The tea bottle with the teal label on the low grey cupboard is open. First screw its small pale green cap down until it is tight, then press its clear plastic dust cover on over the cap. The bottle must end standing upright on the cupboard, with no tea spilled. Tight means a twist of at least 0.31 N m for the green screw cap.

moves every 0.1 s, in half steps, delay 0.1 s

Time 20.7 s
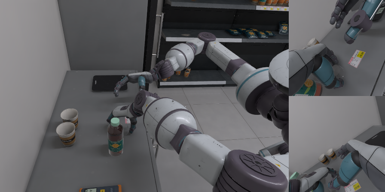C538 R489651438465542416408500538095t521500653i530616655m505616655e609626559 L486682415500600500592500462058t522482653i530403655m506404654e560600302

Lt500496500i500505500m500505500
Lt500496500i500506500m500505500
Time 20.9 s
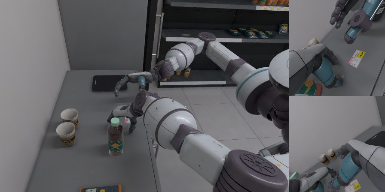C538 R489651438465542416408500538095t521500653i530616655m505616655e609626559 L486682415500600500592500462053t522480653i530406655m506407654e560600302

Lt500496500i500506500m500505500
Lt500496500i500506500m500505500
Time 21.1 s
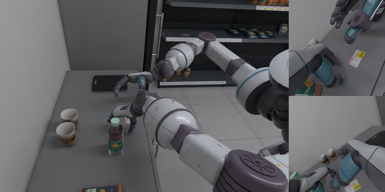C538 R489651438465542416408500538095t521500653i530616655m505616655e609626559 L486682415500600500592500462047t522478653i530410655m506411654e560600302

Lt500496500i500506500m500505500
Lt499500500i500506500m499500500
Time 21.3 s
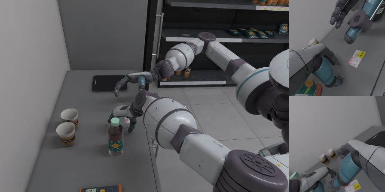C538 R489651438465542416408500538095t521500653i530616655m505616655e609626559 L486682415500600500592500462043t522476653i530413655m506413655e560600302

L500496500t500496499i500502499m500501499
L500476500t501489498i500505498m500503499
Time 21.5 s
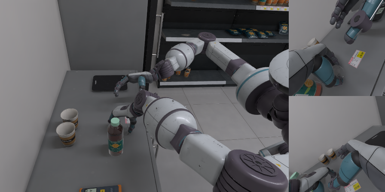C538 R489651438465542416408500538095t521500653i530616655m505616655e609626559 L486682415500600500592500462043t521477654i530415655m505413655e560600302

L500450500t502483497i500508498m500505499
L500418500t501483497i500510498e515462498
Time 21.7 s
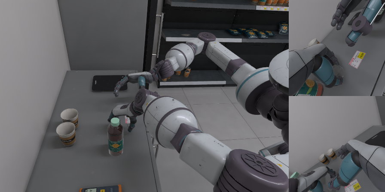C538 R489651438465542416408500538095t521500653i530616655m505616655e609626559 L486678415500600500592500462041t522475653i530415654m506414654e560599302

L500398500m500506498e521450497
L500380500e521446503
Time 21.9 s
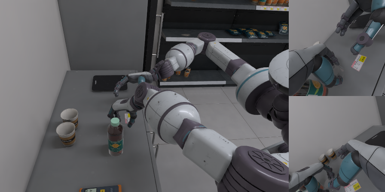C538 R489651438465542416408500538095t521500653i530616655m505616655e609626559 L486669415500600500592500462040t522474653i530415655m505414655e562596302

L500374500e523448501
L500372500e521454503
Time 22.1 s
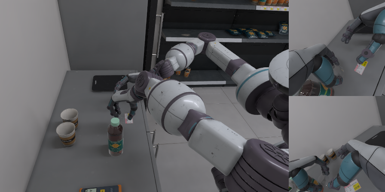C538 R489651438465542416408500538095t521500653i530616655m505616655e609626559 L486657415500600500592500461039t522475653i530415655m505414654e564590302

L498372496e511478499
L496388478e509494487
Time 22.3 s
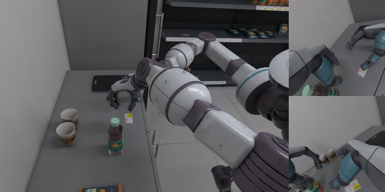C538 R489651438465542416408500538095t521500653i530616655m505616655e609626559 L486643415500600500592500461039t522475653i530415655m505414654e566585302

L490414451e515492473
L484454425e521498455
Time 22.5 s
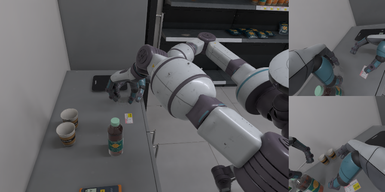C538 R489651439465542416408500538095t521500653i530616655m505616655e609626559 L486632412500600500592500461039t522475653i530415655m505414654e567585301

L481488409e522512442
L481510409e519524439
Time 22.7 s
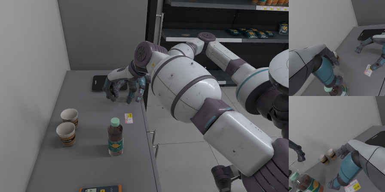C538 R489651439465542416408500538095t521500653i530616655m505616655e609626559 L484628403500600500592500461039t522475653i530415655m505414654e569584297

L482512418e518518449
L486508434
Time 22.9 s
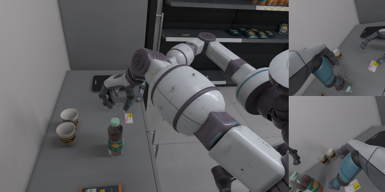C538 R489651438465542416408500538095t521500653i530616655m505616655e609626559 L482629394500600500592500461039t522475653i530415655m505414654e571586290

R502500501 L491504450
L495502472
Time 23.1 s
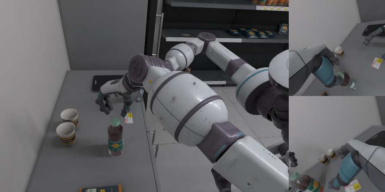C538 R489651438465542416408500538095t521500653i530616655m505616655e609626559 L481630388500600500592500461039t522475653i530415655m505414654e573588286

hold
hold
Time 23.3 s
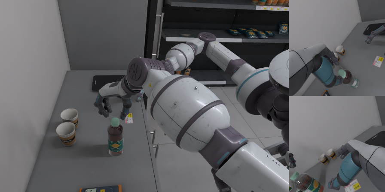C538 R489651438465542416408500538095t521500653i530616655m505616655e609626559 L480630385500600500592500461039t522475653i530415655m505414654e574589283

hold
hold
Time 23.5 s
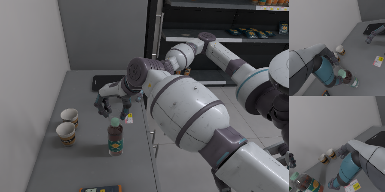C538 R489651438465542416408500538095t521500653i530616655m505616655e609626559 L480630385500600500592500461039t522475653i530415655m505414654e574589283

hold
Re500490500 L502510504t502476495i499515496m501508498e499494502
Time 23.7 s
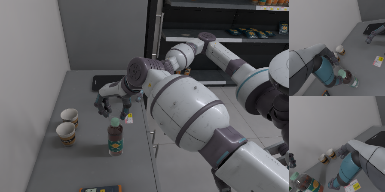C538 R489651438465542416408500538095t521500653i530616655m505616655e609626559 L480630385500600500592500461039t522475653i530415655m505414654e574589283

L501520508t503471493i499519495m501510497
L499528507t503469492i499520494m501512496
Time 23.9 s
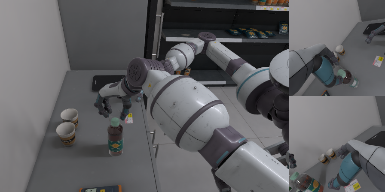C538 R489651438465542416408500538095t521500653i530616655m505616655e609626559 L480631386500600500592500461039t522474653i530415655m506414654e574589283

L499536502t503469492
L498532499i500520494
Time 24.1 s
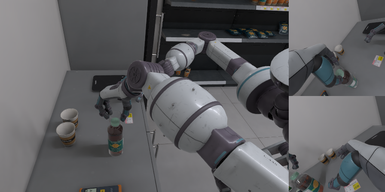C538 R489651439465542416408500538095t521500653i530616655m505616655e609625559 L480634386500600500592500461038t522474653i530416654m506415654e573589283

L501528498
R500498500 L503526500
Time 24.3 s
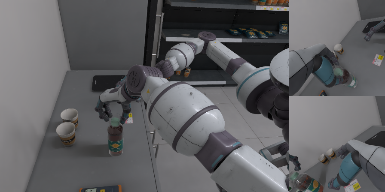C538 R489651438465542416408500538095t521500653i530616655m505616655e609625559 L480637386500600500592500461038t522474653i530416654m506415654e573591283

L502524501
L500520500
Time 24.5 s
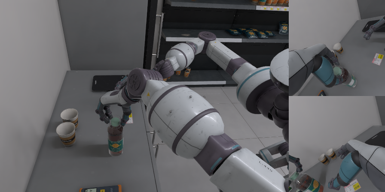C538 R489651438465542416408500538095t521500653i530616655m505616655e609625559 L480640386500600500592500461038t522474653i530416654m506415654e573592282

L500522500e500500500
Le500500500
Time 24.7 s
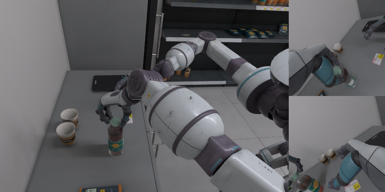C538 R489651438465542416408500538095t521500653i530616655m505616655e609625559 L480640386499600500592501461038t522474653i530416654m506415654e573593282

L499520502
hold
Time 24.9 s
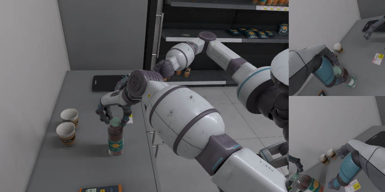C538 R489651438465542416408500538095t521500653i530616655m505616655e609625559 L481640386499600500592501461038t522474653i530416654m506415654e573592282

hold
hold
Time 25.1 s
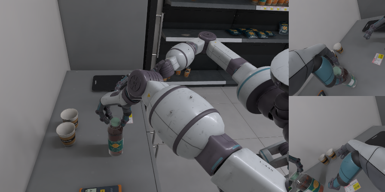C538 R489651438465542416408500538095t521500653i530616655m505616655e609625559 L480640386499600500592501462038t521474653i530416654m506415654e573592282

L499508502
L499500502
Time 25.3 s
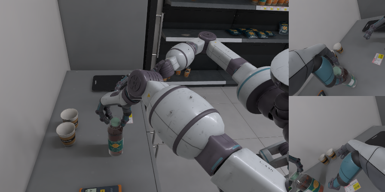C538 R489651438465542416408500538095t521500653i530616655m505616655e609625559 L480640386499600500592501462038t522474653i530416654m506415654e573592282

L499496502
L500496500
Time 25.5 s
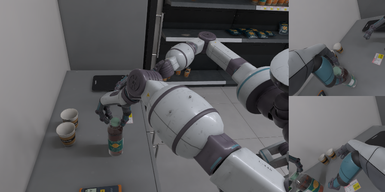C538 R489651438465542416408500538095t521500653i530616655m505616655e609625559 L480640386500600500592500461038t522474653i530416654m506415654e573592283

hold
hold
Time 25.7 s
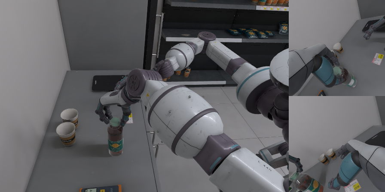C538 R489651438465542416408500538095t521500653i530616655m505616655e609625559 L480640386500600500592500461038t522474653i530416654m506415654e573592283

L500496500
hold
